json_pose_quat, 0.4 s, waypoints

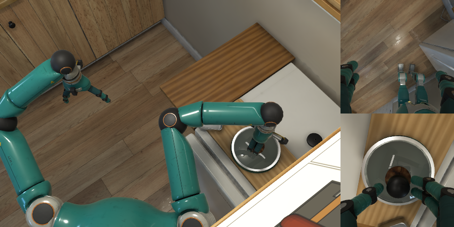R 418 -434 943, 0 0 -100, -88 47 0, 46, tips 0 -32 145, 12 31 146, -12 31 147. L 495 184 1064, 0 0 -100, 0 -100 0, 126, tips 0 75 145, 12 -74 147, -12 -74 147. Base. Camera -41 -253 2141, 42 11 -90, 10 -99 -8
{"right": {"position": [0.418, -0.434, 0.943], "rotation": [0.000, -0.513, 0.859, 0.000], "gripper": 0.046, "thumb": [0.000, -0.032, 0.145], "index": [0.012, 0.031, 0.146], "middle": [-0.012, 0.031, 0.147]}, "left": {"position": [0.495, 0.184, 1.064], "rotation": [0.000, 1.000, 0.000, 0.000], "gripper": 0.126, "thumb": [0.000, 0.075, 0.145], "index": [0.012, -0.074, 0.147], "middle": [-0.012, -0.074, 0.147]}, "base": [0.000, 0.000, 0.000]}

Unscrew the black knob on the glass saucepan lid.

{"right": {"position": [0.417, -0.433, 0.943], "rotation": [0.000, -0.201, 0.980, 0.000], "gripper": 0.027, "thumb": [0.000, -0.021, 0.145], "index": [0.012, 0.021, 0.146], "middle": [-0.012, 0.020, 0.147]}}
